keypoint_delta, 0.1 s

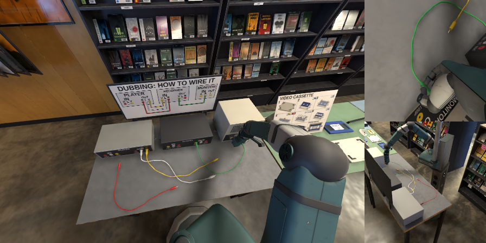R 396 720 390, 62 72 30, -73 67 -9, 2, tips 18 34 107, 19 56 107, 7 45 63. Base. Head 57 51. Camera 750, 0 78 62, 100 0 0

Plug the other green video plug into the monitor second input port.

R499501501494503508501497507t500504499i501494496m500500500 B500500500
